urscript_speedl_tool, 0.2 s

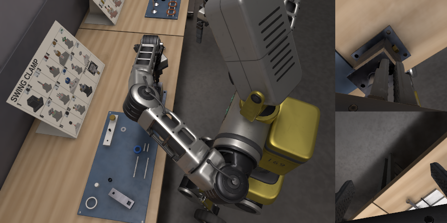R 151 664 765, 0 100 0, -65 0 -76, 110. L -74 787 612, 0 100 0, 84 0 54, 9. Base. Camera 898, -2 87 50, 100 2 0

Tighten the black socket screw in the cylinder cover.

speedl(in_tool([0.000, 0.000, 0.000, 0.00, 0.00, 0.00]), a=5) # right
rq_move(0) # right
speedl(in_tool([0.000, 0.011, 0.000, -0.01, 0.00, 2.13]), a=5) # left
rq_move(255) # left
set_base([0.000, 0.000, 0.00])
